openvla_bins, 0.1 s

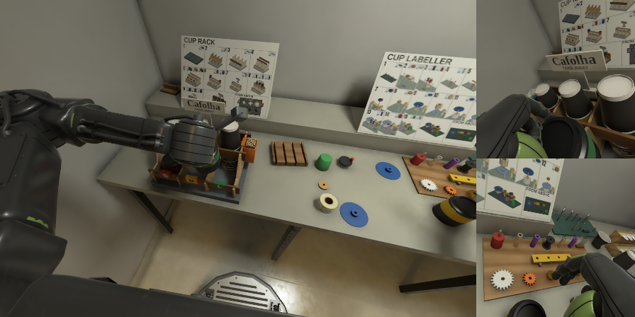R 712 91 494, -3 52 85, 80 -50 33, 76, tips 15 2 125, 23 92 126, 7 92 126, -10 40 66, -22 39 59. L -98 -26 512, 11 42 90, 58 71 -40, 53, tips 16 -1 124, 15 -94 126, 6 -45 63, -10 -42 56, -22 -41 51. Base. Head 8 50. Camera 606, 0 -64 -77

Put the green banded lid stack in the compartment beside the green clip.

128 128 128 128 128 128 201 128 128 128 128 128 128 128 128 128 128 128 128 128 128 128 137 130 128 128 128 128 100 128 128 128 128 128 128 128 128 128 128 128 128 128 128 128 128 128 128 128 128
